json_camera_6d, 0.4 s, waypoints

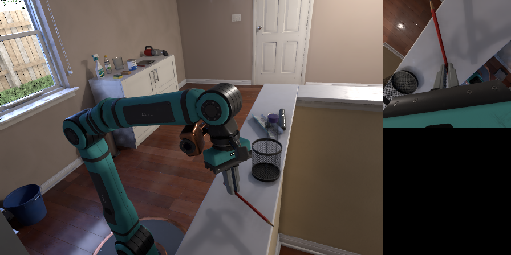R 106 154 627, 19 93 33, -86 32 -40, 6. Camera 1605, -11 -88 -47
{"arm": {"position": [0.106, 0.154, 0.627], "rotation": [0.476, 0.205, -0.855, -0.859, 0.318, -0.402], "gripper": 0.006}}

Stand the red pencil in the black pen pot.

{"arm": {"position": [0.106, 0.084, 0.622], "rotation": [0.328, 0.524, -0.786, -0.898, 0.432, -0.086], "gripper": 0.000}}
